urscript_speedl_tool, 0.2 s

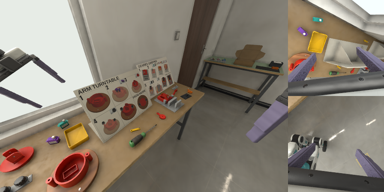R 354 225 147, 0 100 0, 100 0 0, 128. L -411 223 357, 31 91 28, 23 -36 90, 128. Base. Head 0 34. Camera 493, 0 56 83, 100 0 0

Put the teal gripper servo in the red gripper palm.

speedl(in_tool([0.000, 0.000, 0.000, 0.00, 0.00, 0.00]), a=5) # right
rq_move(0) # right
speedl(in_tool([0.047, -0.031, 0.057, 0.11, 0.11, -0.49]), a=5) # left
rq_move(80) # left
set_base([0.000, 0.000, 0.00])
set_head([0.00, 0.00])
